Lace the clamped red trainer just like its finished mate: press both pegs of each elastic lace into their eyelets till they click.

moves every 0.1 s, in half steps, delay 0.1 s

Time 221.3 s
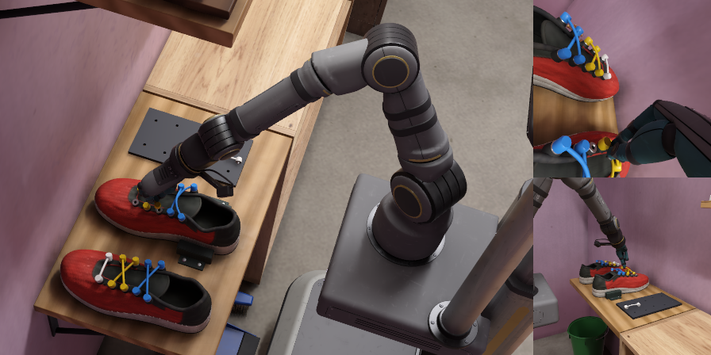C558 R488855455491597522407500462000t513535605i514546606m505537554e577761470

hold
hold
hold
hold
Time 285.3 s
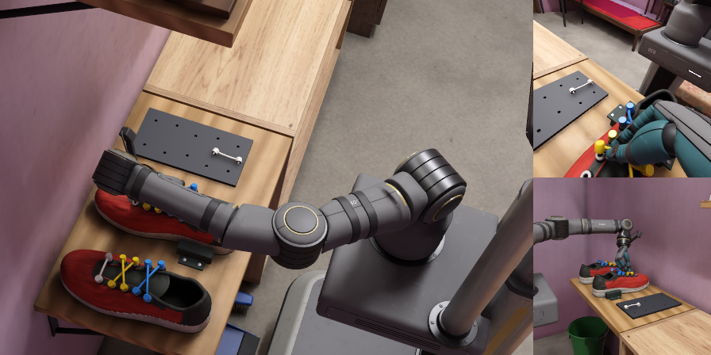C558 R492857466481588543597525492000t513534606i514545606m505537558e547812418

hold
hold
R502502498t500507498i501493498
R503500494500500500500t500502499i500498499m500500501
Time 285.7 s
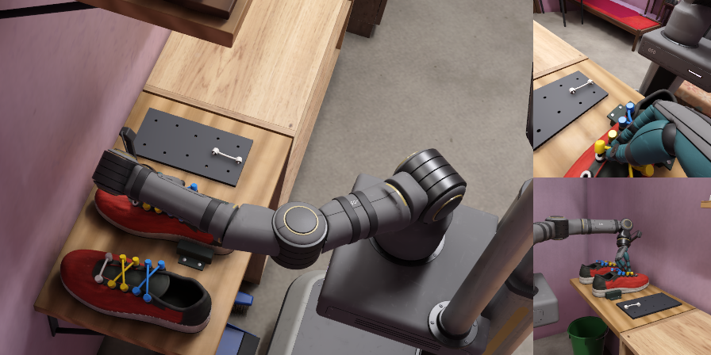C558 R492857466481588543597525493000t513534606i514545606m505537558e547812418

R503500492500498500500t500496499i500503500m500500503
R501500490t500494499i499507500m500500504
Rt500495498i499508499m500500504
Rt500496498i499510498m500500503
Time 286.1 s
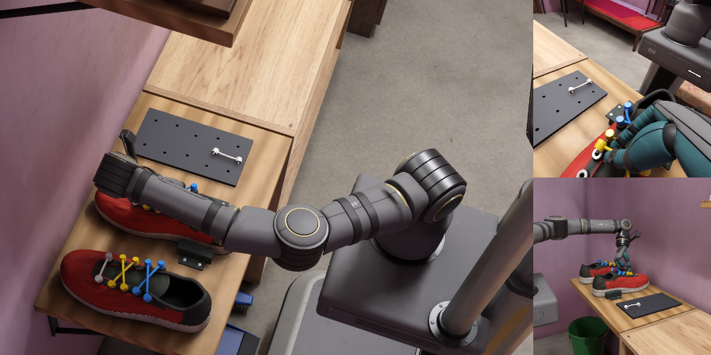C558 R492858465480588543597525493000t513529605i514545606m505537561e548812417

Rt499497499i499510497
Rt500499500i499510498
Ri499509500
Ri498508501
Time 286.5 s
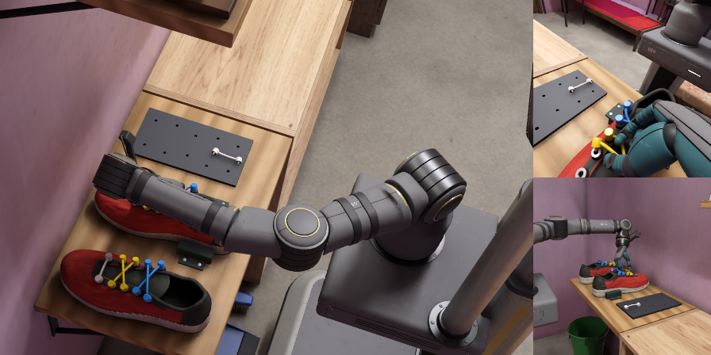C558 R492858465480588543597525494006t513526604i514551602m505537563e548812417

Rt500501500i498507502m499500500
Ri498506503
Ri498506503
Ri498506503m500500499
Ri498506503
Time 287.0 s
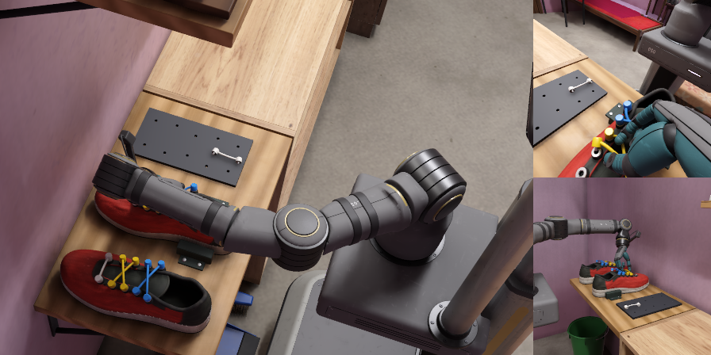C558 R492858465480588543597525494005t513527604i513553603m505537563e548812417

hold
Ri498506502
hold
R502496500
R502494500
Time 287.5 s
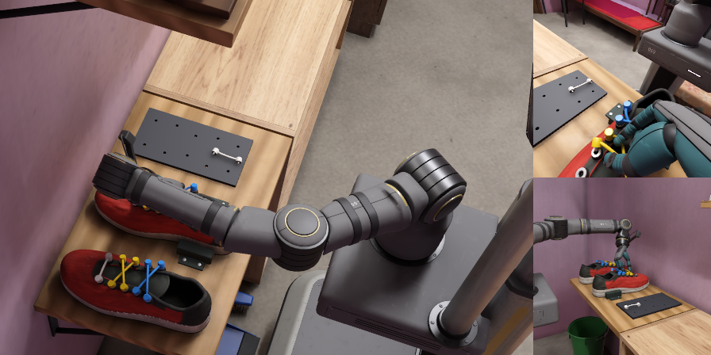C558 R492857465480588543597525494005t513527604i513552605m505537562e548812417

R502490500m501500500
R502488500
R504480500496498500500i499505501
R504474502494492501500
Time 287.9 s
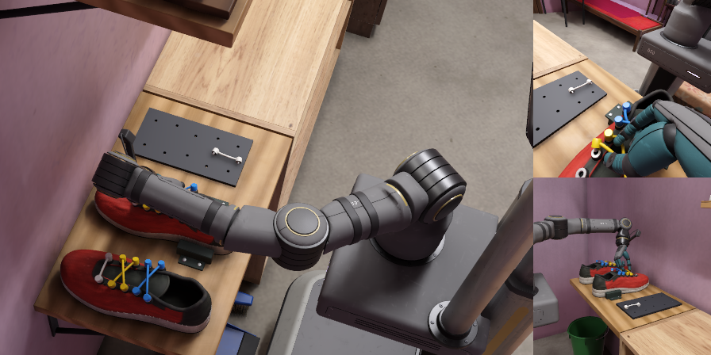C558 R492856465480588543597525494005t513527604i513552606m506537562e548811417

R505472507487474505500
R505474511479452508500i500499500
R506484517469428509500i501496499
R504490522461408508500e535452465
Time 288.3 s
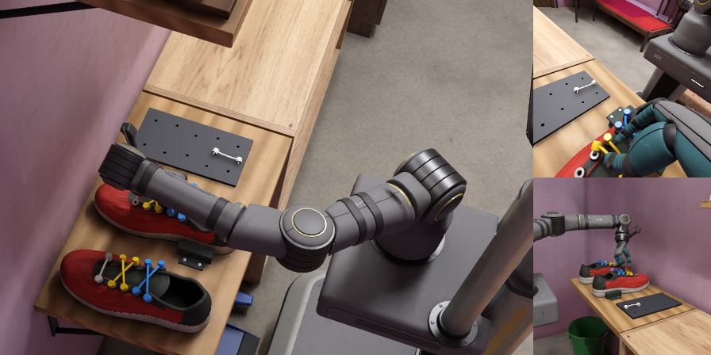C558 R492853465474590535596527504007t513527604i512556607m506537562e550807414

R503496528457398504500
R499498530456396500500i500499500
R498498526460406496500i500499500
R496500522467422493500
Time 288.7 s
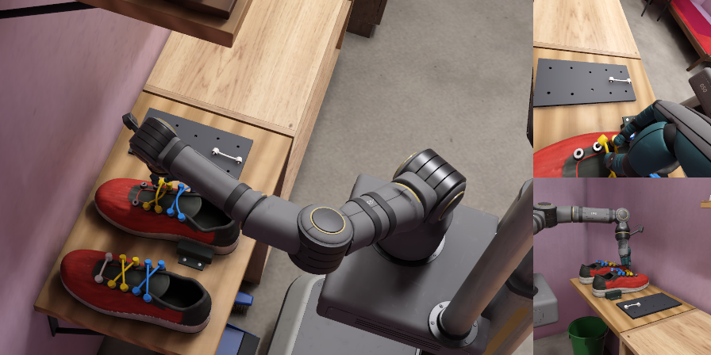C558 R491852468462592494581536546005t513527604i513553606m506537562e554798411

R497500514478448494500
Rm499500500
hold
hold
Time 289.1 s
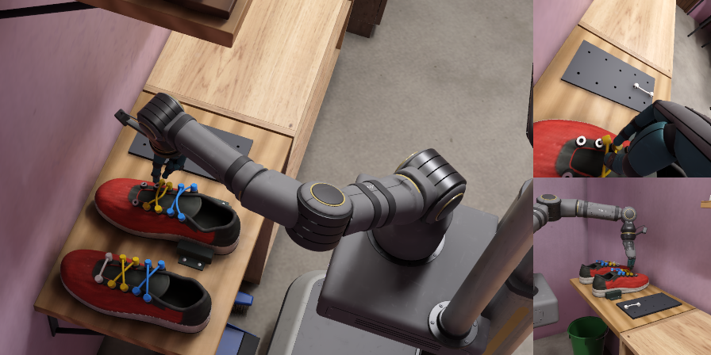C558 R490852470472591468562542566005t513527604i513552606m506537562e553792416

hold
R507510507498500500500t500499501i500501500
R513522509
R509526507
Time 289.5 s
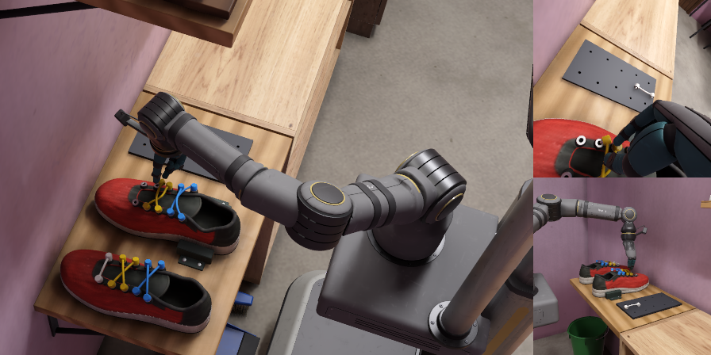C558 R490853470473590467561543566005t513526604i513552606m505537562e553792417

R500520502
R490510499504500496500
R486502499507500495500
R484496497509500493500
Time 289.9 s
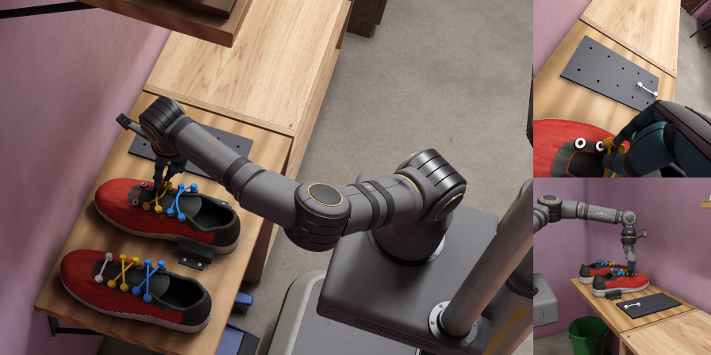C558 R490856471474591467562542567006t513526605i513552606m505537562e552793417

R484494497509500493500
R484496495509500491500
R482500496511500491500
R484502495509500493500i500498499
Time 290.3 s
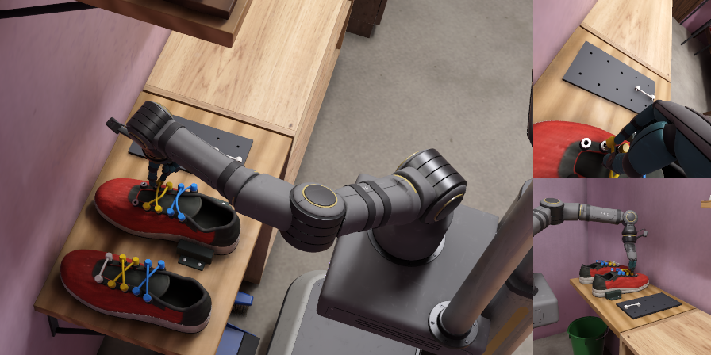C558 R488855470478594473564535569007t513526605i513555606m505537562e551796418

R486506495507500495500
Ri500498499
R496508500
R498502504e498510500
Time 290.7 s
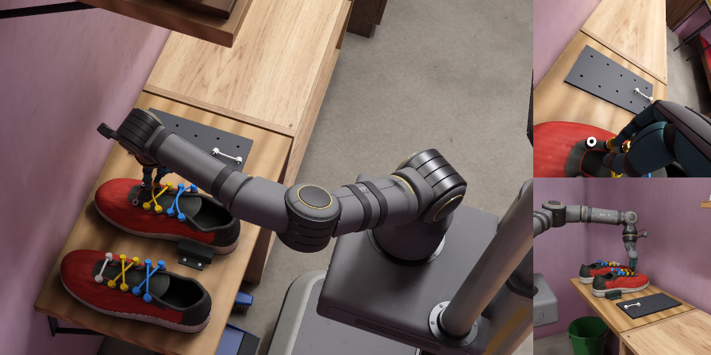C558 R486856470481595476565530570006t513526605i513551604m505537562e549798419

R499496506500500500500i499502501
R497492506i499503501
Ri499504501
R500498500i500502500
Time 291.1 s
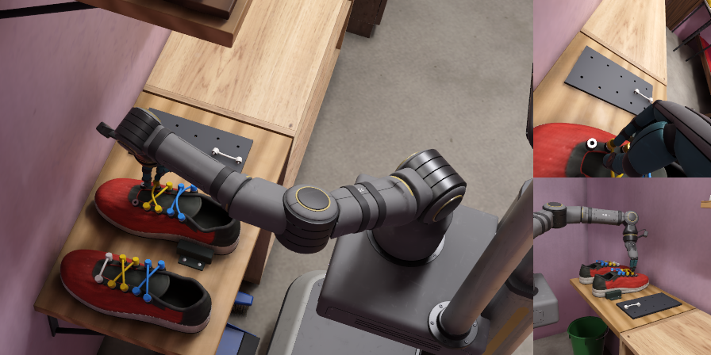C558 R486855470482595477565530570006t513526605i513552605m505537562e549799419

R500506498
R500510498
R500512498
R502512500
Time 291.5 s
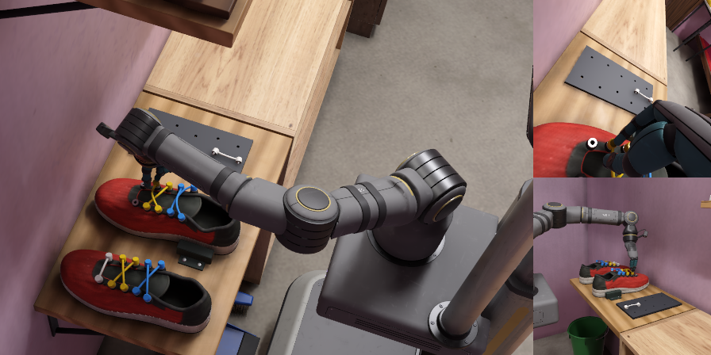C558 R486856470481595477565530570006t513526605i513552604m505537562e549799419

Ri499502501
R502510502i499504502
R500510500
Ri499507503
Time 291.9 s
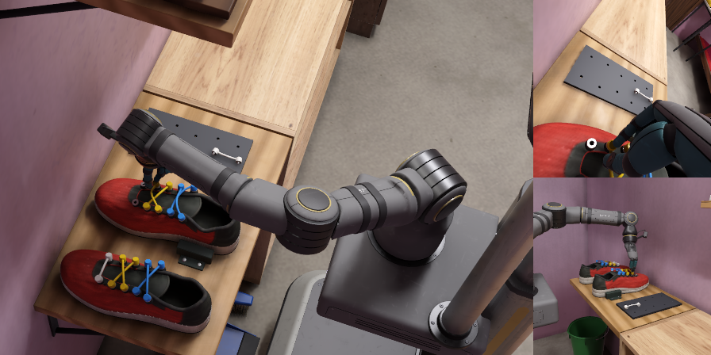C558 R487856470481596477565530570004t513526605i514548604m505537562e549800418

R498512496i499509503
R499512494i498510503
Ri498511503
R498516496i498512503
